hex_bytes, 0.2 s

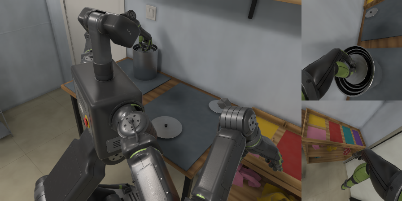R 309 541 437, 0 100 0, 98 0 19, 96, tips 15 -12 123, 21 106 124, 4 106 125, -13 107 122, -28 104 102. L -27 612 1408, -5 100 2, -100 -5 8, 4, tips 13 -37 125, 23 -51 124, 6 -61 125, -10 -43 56, -22 -42 51. Base. Camera 1611, 1 59 81, 100 -2 0

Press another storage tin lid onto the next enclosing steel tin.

800800800800800800000800800800800800800800800800800800800800800800803800880800800800FFF80E7F97F9800800800800800800800800800800800800800800800
